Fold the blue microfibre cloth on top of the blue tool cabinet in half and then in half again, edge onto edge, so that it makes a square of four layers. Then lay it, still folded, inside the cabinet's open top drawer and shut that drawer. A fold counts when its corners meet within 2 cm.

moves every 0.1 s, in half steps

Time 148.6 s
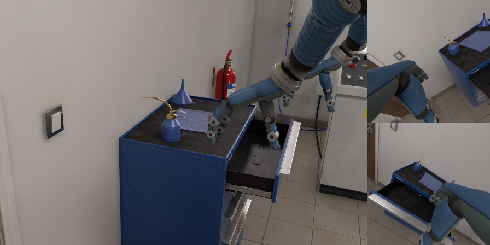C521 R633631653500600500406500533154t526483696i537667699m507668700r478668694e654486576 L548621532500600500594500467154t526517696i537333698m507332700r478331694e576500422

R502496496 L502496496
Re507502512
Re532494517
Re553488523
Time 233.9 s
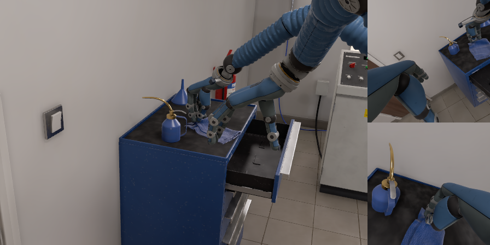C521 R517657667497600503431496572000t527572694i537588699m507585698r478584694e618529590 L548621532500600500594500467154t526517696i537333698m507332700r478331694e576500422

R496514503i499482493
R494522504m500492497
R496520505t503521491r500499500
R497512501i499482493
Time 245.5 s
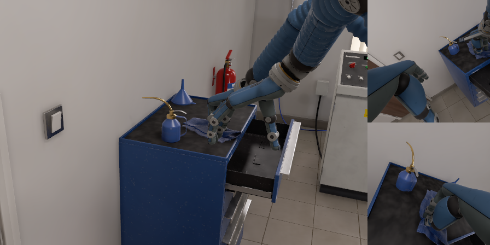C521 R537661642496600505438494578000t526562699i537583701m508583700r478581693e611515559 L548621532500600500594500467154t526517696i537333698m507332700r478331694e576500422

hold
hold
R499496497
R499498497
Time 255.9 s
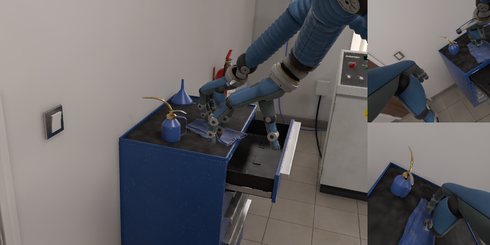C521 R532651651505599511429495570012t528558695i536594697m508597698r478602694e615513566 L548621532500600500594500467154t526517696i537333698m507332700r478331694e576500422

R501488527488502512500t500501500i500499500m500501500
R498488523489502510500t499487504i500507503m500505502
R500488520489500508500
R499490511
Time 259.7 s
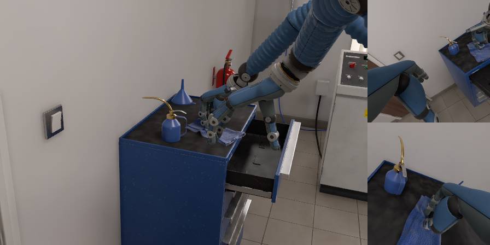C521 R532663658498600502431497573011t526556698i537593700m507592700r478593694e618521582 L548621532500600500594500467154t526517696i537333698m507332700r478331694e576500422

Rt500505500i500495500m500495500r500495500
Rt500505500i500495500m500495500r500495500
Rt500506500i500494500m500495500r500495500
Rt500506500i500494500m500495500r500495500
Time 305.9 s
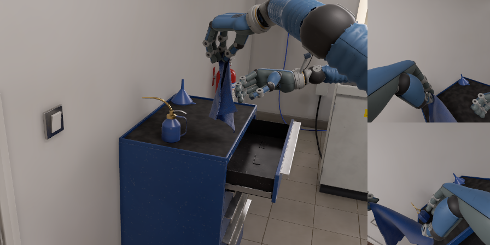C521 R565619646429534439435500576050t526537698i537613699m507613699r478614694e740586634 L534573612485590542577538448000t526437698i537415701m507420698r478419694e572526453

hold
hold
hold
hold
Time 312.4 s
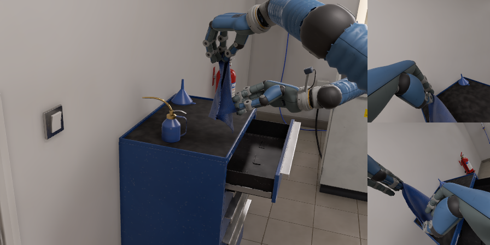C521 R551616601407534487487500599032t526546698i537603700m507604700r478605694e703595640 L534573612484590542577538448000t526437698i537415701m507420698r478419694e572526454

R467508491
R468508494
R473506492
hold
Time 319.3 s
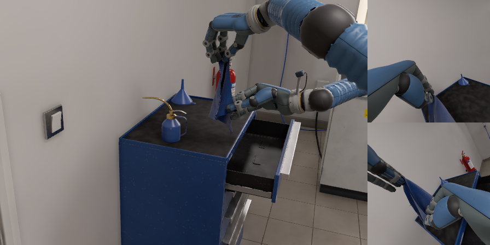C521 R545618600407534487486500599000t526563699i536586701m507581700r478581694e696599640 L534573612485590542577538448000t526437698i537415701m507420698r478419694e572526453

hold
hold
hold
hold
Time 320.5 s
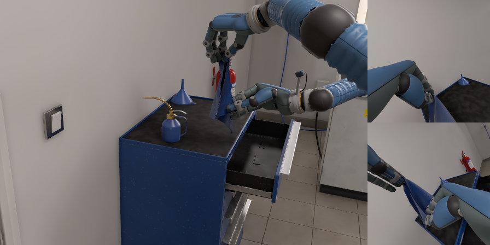C521 R545618600407534487486500599000t526564699i536586701m507581700r478581694e696599640 L534573612485590542577538448000t526437698i537415701m507420698r478419694e572526453

hold
hold
hold
hold
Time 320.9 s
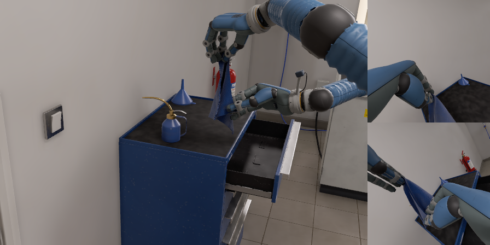C521 R545618600407534487486500599000t526564699i536586701m507581700r478581694e696599640 L534573612485590542577538448000t526437698i537415701m507420698r478419694e572526453

hold
hold
hold
hold
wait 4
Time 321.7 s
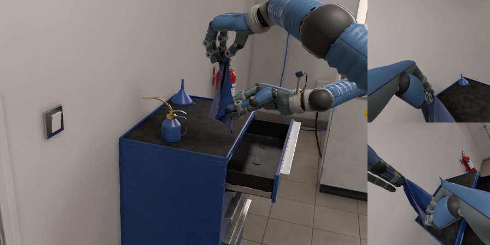C521 R545618600407534487486500599000t526564699i536586701m507581700r478581694e696599640 L534573612485590542577538448000t526437698i537415701m507420698r478419694e572526453

hold
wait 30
R504500506504498497500 L503500495
R510504516507494494500 L503502495
R513508528511492492500 L503506495
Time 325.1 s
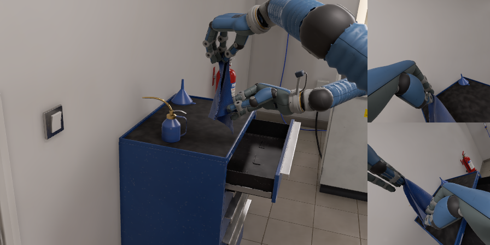C521 R545619601408536487486499599000t526564699i536586701m507581700r478581694e698598640 L534574612484590542577538448000t526437698i537415701m507420698r478419694e572526453

R518508533512490493500 L503508493500498500500
R519506540513488491500 L503510493
R519508544515486487500 L504510491499498497500
R519506549518486486500 L503512493499498497500
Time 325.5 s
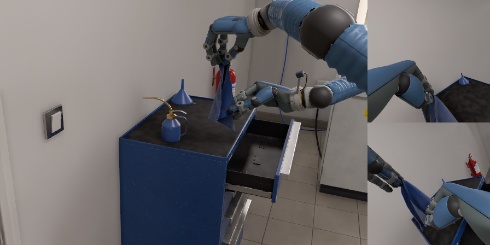C521 R548622608411542483478493597000t526564699i536586701m507581700r478581694e708592641 L534576611484590542577537449000t526437698i537415701m507420698r478419694e572526453

R519504553518486484500 L504514491
R522500557520484485500 L502516492498496499500
R522496561521484483500 L504516491
R521492565523482484500 L504518491498496499500
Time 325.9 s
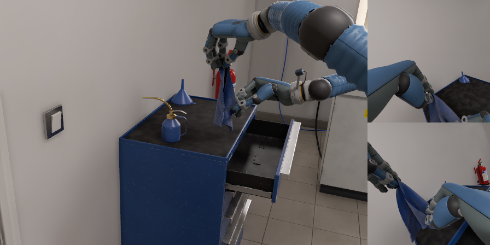C521 R552624618417553480468484593000t526564699i536586701m507581700r478581694e719584640 L534579611485590541579536450000t526437698i537415701m507420698r478419694e572526453

R520488567524482482500 L506518492
R518482566524482482500 L502520490499496497500
R515478567524482482500 L504520491
R512472565524482482500 L504520491499496497500
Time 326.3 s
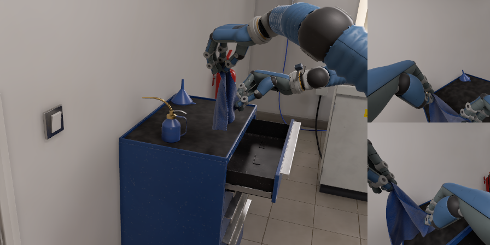C521 R555623630427564479454476586000t526564699i536586701m507581700r478581694e727579638 L535583610485590540580535451000t526437698i537415701m507420698r478419694e571527454

R511466562525480483500 L504520491
R508458559525480483500 L504520491496496498500
R505454555525482483500 L505520489496496498500
R501450551525482483500 L505520489
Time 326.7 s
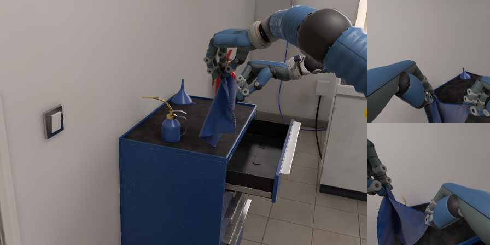C521 R557618641438575480441471575000t526564699i536586701m507581700r478581694e729578637 L535587609485591539581534453000t526437698i537415701m507420698r478419694e571528454

R497450545525482483500 L504520491499496497500
R495448540525482485500 L502520490
R493448534523484484500 L503518493
R494450528522484486500 L506516492498498499500
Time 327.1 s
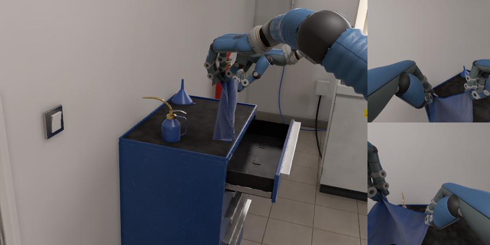C521 R556611649449584484429469563000t526564699i536586701m507581700r478581694e725578639 L535591608485591538583533454000t526437698i537415701m507420698r478419694e571529454

R492450523521486488500e451512510 L506514492
R492452516518486489500e449516509 L506512492498496499500e504522520
R491454514518488489500 L504512491e500526520
R489456508516488490500 L503510493499498497500e500522520
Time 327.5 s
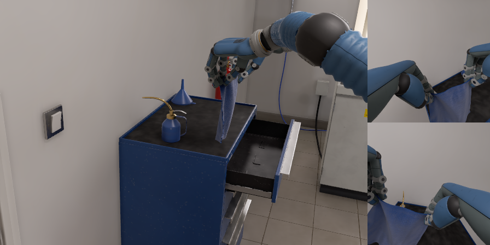C521 R555603654457590490421468552000t526564699i536586701m507581700r478581694e717580640 L536594607485592537584532455000t526437698i537415701m507420698r478419694e571530455

R489462506515490492500 L503510495499498497500
R489464504512490493500 L503508495
R493470501510492493500 L503506495
R498478499
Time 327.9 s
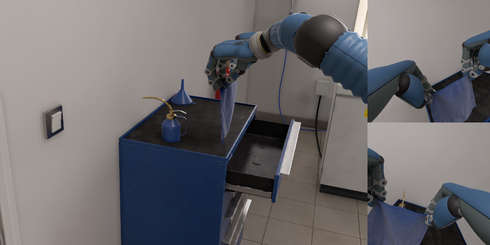C521 R554598656463593494416470545000t526564699i536586701m507581700r478581694e710580641 L536597607486592537584531456000t526437698i537415701m507420698r478419694e570531455

hold
R502494496502500501500
L504496495
hold
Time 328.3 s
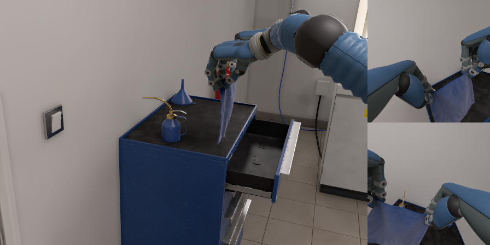C521 R554597656464593495415469543000t526564699i536586701m507581700r478581694e709580641 L536597607486592536584531456000t526437698i537415701m507420698r478419694e570531455

hold
hold
hold
hold
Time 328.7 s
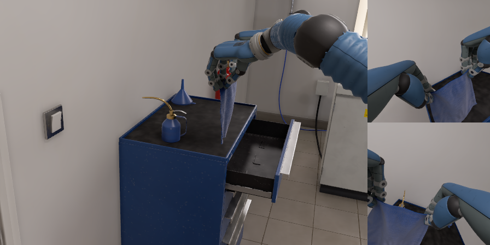C521 R553597656464593495415469543000t526564699i536586701m507581700r478581694e709580641 L536597607486592536584531456000t526437698i537415701m507420698r478419694e570531455

L502496496
hold
hold
hold
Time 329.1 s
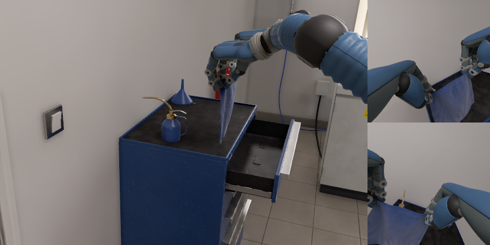C521 R554597656464593495415469544000t526564699i536586701m507581700r478581694e710580641 L536597607486592536584531456000t526437698i537415701m507420698r478419694e570531455

hold
hold
hold
hold
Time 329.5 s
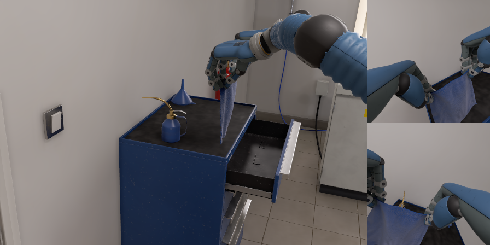C521 R554597656464593495415469544000t526564699i536586701m507581700r478581694e710580641 L536597607486592536584531456000t526437698i537415701m507420698r478419694e570531455

hold
hold
hold
hold
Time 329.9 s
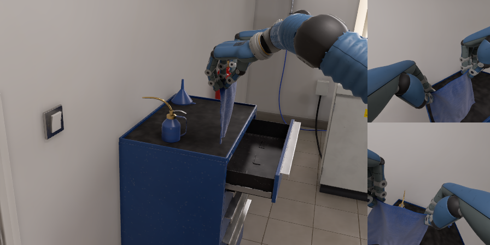C521 R554597656464593495415469544000t526564699i536586701m507581700r478581694e710580641 L536597607486592536584531456000t526437698i537415701m507420698r478419694e570531455

hold
hold
hold
hold
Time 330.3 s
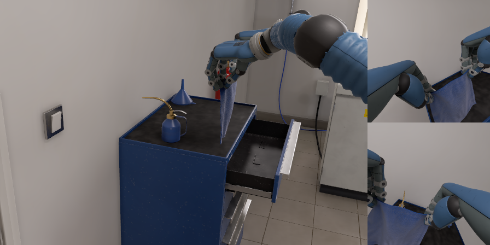C521 R554597656464593495415469544000t526564699i536586701m507581700r478581694e710580641 L536597607486592536584531456000t526437698i537415701m507420698r478419694e570531455

hold
hold
hold
hold
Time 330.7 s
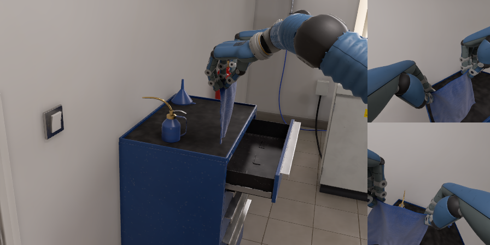C521 R554597656464593495415469544000t526564699i536586701m507581700r478581694e710580641 L536597607486592536584531456000t526437698i537415701m507420698r478419694e570531455

hold
hold
hold
hold
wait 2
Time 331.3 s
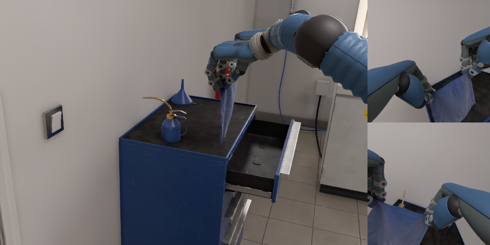C521 R553597656464593495415469544000t526564699i536586701m507581700r478581694e710580641 L536597607486592536584531456000t526437698i537415701m507420698r478419694e570531455

hold
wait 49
R513516506 L505516494
R520538514 L504536491
R509558518 L494556495
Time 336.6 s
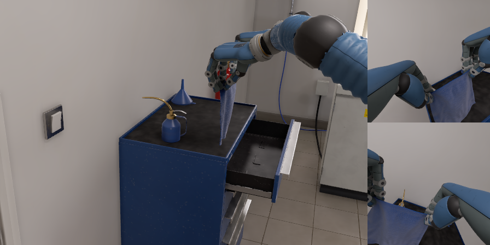C521 R555599657464593495415469544000t526564699i536586701m507581700r478581694e712580641 L537599606486592536584531456000t526437698i537415701m507420698r478419694e570532455

R486560516 L479560503
R462556515 L461556508
R449552514 L451552510
R448550513 L449550509
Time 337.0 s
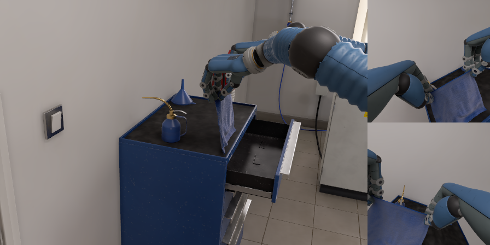C521 R550611660464593495415470543000t526564699i536586701m507581700r478581694e709582641 L531610608486592536584530456000t526437698i537415701m507420698r478419694e568538458

R450548512 L451550510
R454550514 L456550510
R456550515 L456554508
R459556512e453532498 L461556508
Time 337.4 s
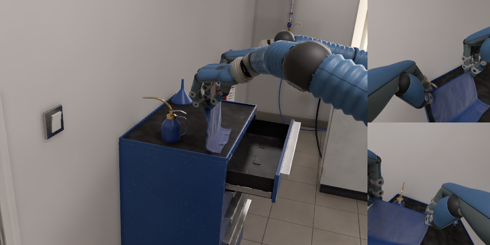C521 R541620663464593494415470543000t526564699i536586701m507581700r478581694e701585642 L523620611487592536584530455000t526437698i537415701m507420698r478419694e568546461

R464558512e455536497 L464558505
R471556506e460532497 L470554504
R478546505 L479546501
R488526501 L489528499
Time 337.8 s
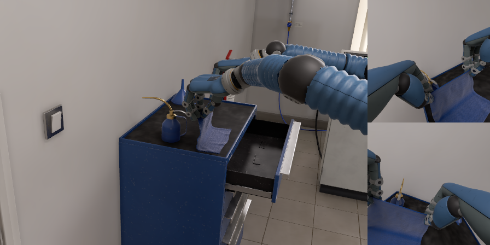C521 R535631666464593494415470543000t526564699i536586701m507581700r478581694e696590641 L517631613487592536584530455000t526437698i537415701m507420698r478419694e567554464

hold
hold
hold
L501496494
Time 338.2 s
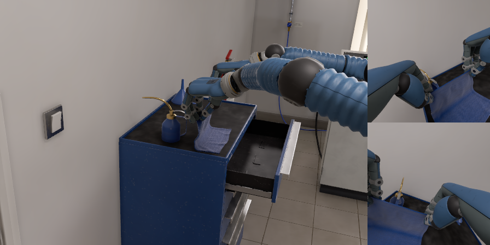C521 R534633666464593495415469543000t526564699i536586701m507581700r478581694e696590641 L516632613486592536584531456000t526437698i537415701m507420698r478419694e567555464

hold
hold
hold
hold
hold
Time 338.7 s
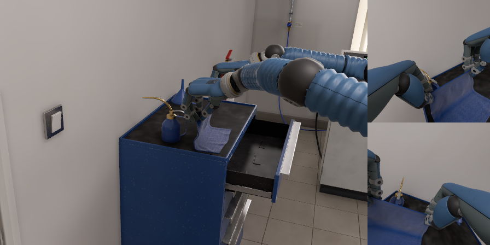C521 R534633666464593495415469543000t526564699i536586701m507581700r478581694e696590641 L516632613486592536584531456000t526437698i537415701m507420698r478419694e567555464

hold
hold
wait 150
R512476493 L511476492
R522454490 L519456487
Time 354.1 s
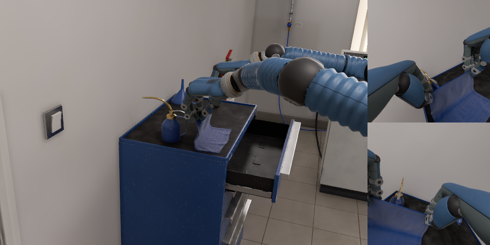C521 R535632666464593495415469544000t527564699i536586701m507581700r478581694e696590641 L517631613486592537584531456000t526437698i537415701m507420698r478419694e567555464

R534428485 L527430484e505478498
R542414482 L533420480e506472496
R545412479 L538418480e508470497
R547414480 L541418479e509466495
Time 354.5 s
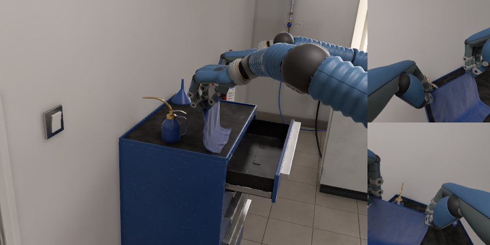C521 R542618663463593496416468544000t527564699i536586701m507581700r478581694e702586642 L522618611485592537584532457000t526437698i537415701m507420698r478419694e567547460

R550418479 L542420480
R550420477 L543422478
R552422469 L542424471
R549424457 L540428461
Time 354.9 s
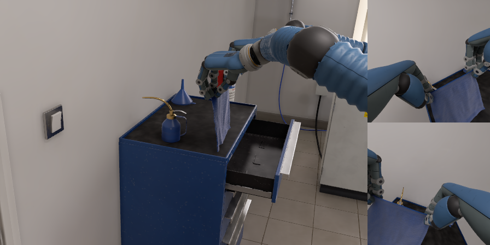C521 R550605659463593496416468544000t527564699i536586701m507581700r478581694e708581641 L530605607485592537584532457000t526437698i537415701m507420698r478419694e568537456

R539438439 L529440443
R528452427 L518456429
R513474424 L503476427
R504488435 L496492438499500497500
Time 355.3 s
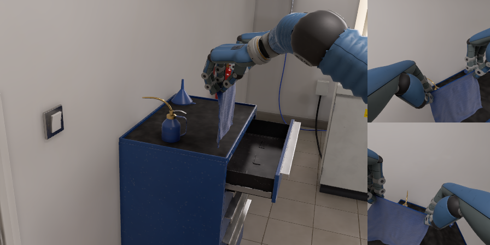C521 R555598647463593496416468544000t527564699i536586701m507581700r478581694e712579641 L533597596484591538584532457000t526437698i537415701m507420698r478419694e566528446

R501498461 L494500462
hold
L503498495
L504496495496500498500
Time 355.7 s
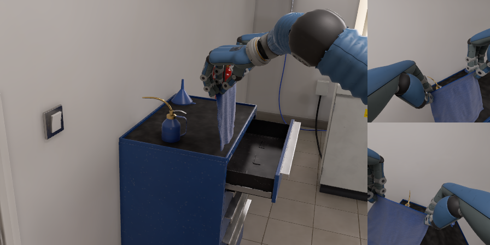C521 R554598645464593496416469544000t527564699i536586701m507581700r478581694e712579641 L532598594485592537584531456000t526437698i537415701m507420698r478419694e564527443

hold
hold
L501496494
hold
